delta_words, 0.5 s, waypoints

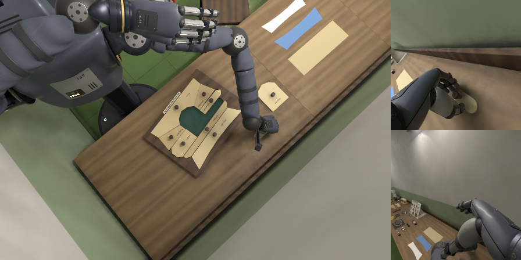R -6 482 343, 55 64 53, 82 -30 -48, 96, tips 15 -12 123, 21 106 124, 4 106 125, -13 107 122, -28 104 102. L 335 1153 194, 0 100 0, -100 0 -10, 38, tips 15 -20 125, 22 -73 125, 4 -73 125, -13 -74 122, -28 -75 109. Camera 1181, 1 99 17, 100 -1 0

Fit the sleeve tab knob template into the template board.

R near 1 tipaway 0t500500500 L right 2 away 2 close 11t500495500i499504500m500504500r500505500l500504500
